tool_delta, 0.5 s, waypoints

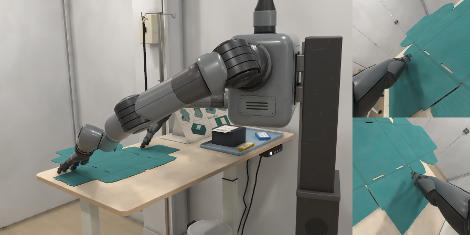R -76 481 1682, 32 94 -14, -86 35 37, 29, tips 58 103 74, 33 143 97, 6 154 101, -22 145 97. L -367 519 1367, -1 100 1, 70 1 -71, 27, tips 58 -103 74, 33 -141 99, 6 -154 101, -22 -144 97. Base. Camera 1392, -1 21 98, 100 3 0

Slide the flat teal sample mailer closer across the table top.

R531455520506497489498t501500500i500497502m500499501r500500500 L499564497488500507497t500500500i500501501m500501501r500500500
